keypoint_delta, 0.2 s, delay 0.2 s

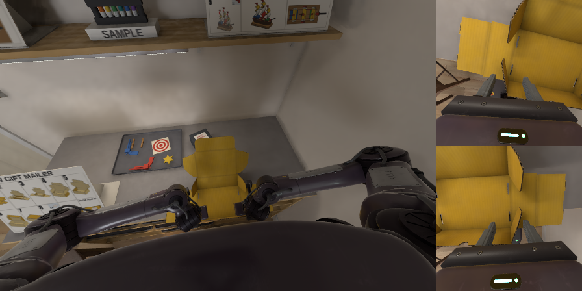R 118 711 157, -4 97 23, 99 0 14, 60. L -100 711 129, -3 97 23, 98 -2 22, 60. Base. Head -9 54. Camera 1587, 0 82 58, 100 0 0

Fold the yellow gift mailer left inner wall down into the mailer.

R493471499500500501500500501 L488473485498500506498499506 B500500500
